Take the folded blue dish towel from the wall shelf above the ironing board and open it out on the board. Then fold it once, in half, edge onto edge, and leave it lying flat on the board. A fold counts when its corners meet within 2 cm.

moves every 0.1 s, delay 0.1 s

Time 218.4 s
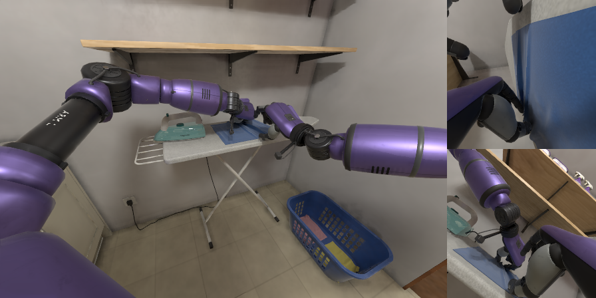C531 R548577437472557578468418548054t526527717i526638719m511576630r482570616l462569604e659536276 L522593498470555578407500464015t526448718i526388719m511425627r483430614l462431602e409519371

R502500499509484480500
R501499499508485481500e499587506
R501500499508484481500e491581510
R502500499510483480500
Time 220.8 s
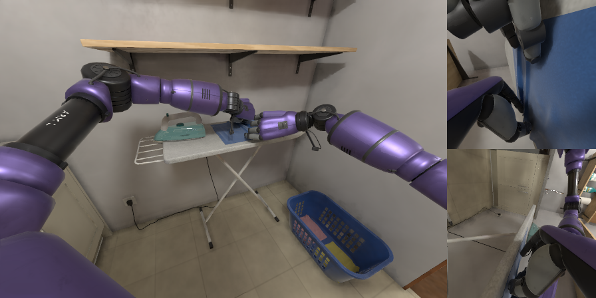C531 R546593445468544584407500464054t526527717i526637719m511576630r482570616l462569604e643570289 L522593498470555578407500464015t525448718i526389719m511425627r483430614l462431602e409519370

R500504499
hold
Rt502499500
Rt503499501
Rt503500501i501499501
Rt502509500i500491500
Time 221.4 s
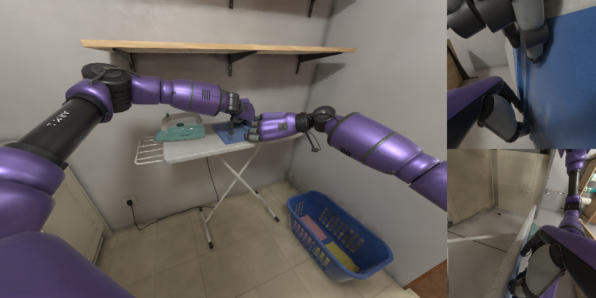C531 R546594445468543584407500464054t524526717i526637719m511576630r482570616l462569604e644571289 L522593498470555578407500464015t525448718i526389719m511425627r483430614l462431602e409520371

Rt502512500i500488500
Rt502512500i501487500
Rt502511500i501487500
Rt502510500i501486500
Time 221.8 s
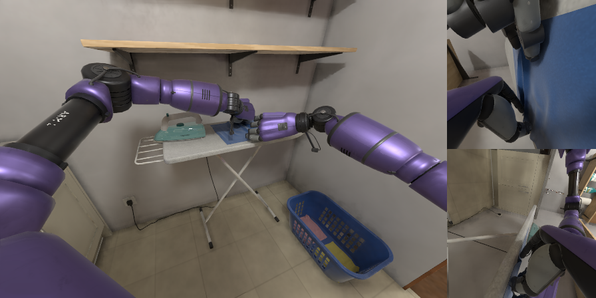C531 R546594445468543584407500464040t524536718i526628720m511576630r482570616l462569604e643571289 L522593498470555578407500464015t525448718i526389719m511425627r483430614l462431602e409520371

Rt502511500i500486500
Rt502510500i500492499
Ri501493499
Rt503507499i502490498m499500499r500500499l501500499
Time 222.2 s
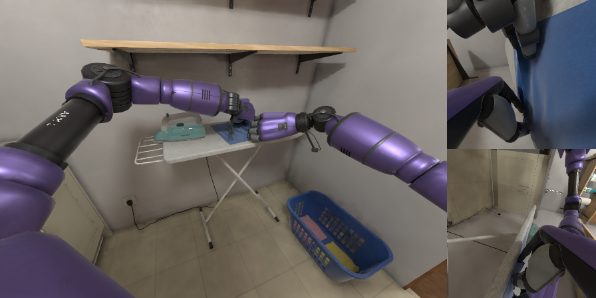C531 R546594445467543584407500464023t524547718i526617720m511576630r482570616l462569604e643571289 L522593498470555578407500464015t525448718i526389719m511425627r483430614l462431602e409520371

Rt503514497i503481496m500500495r500501495l501500496
Rt504521494i504474493m500499494r500500495l501501495
Rt503515496i503481495m500500494r500500495l501501496
Rt502504499i501493499m500500494r500501495l501501496
